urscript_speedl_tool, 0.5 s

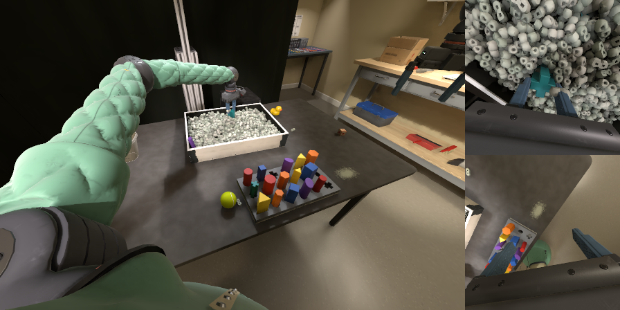R 592 195 493, 0 100 0, 91 0 -41, 110. L -11 470 934, 0 100 0, -67 0 -74, 44. Base. Head 24 42. Camera 594, 0 68 73, 100 0 0

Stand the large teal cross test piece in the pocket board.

speedl(in_tool([-0.001, 0.000, -0.001, 0.00, 0.00, 0.00]), a=5) # right
rq_move(0) # right
speedl(in_tool([0.007, 0.002, -0.182, 0.00, 0.00, -0.02]), a=5) # left
rq_move(179) # left
set_base([0.000, 0.000, 0.000])
set_head([0.00, 0.00])
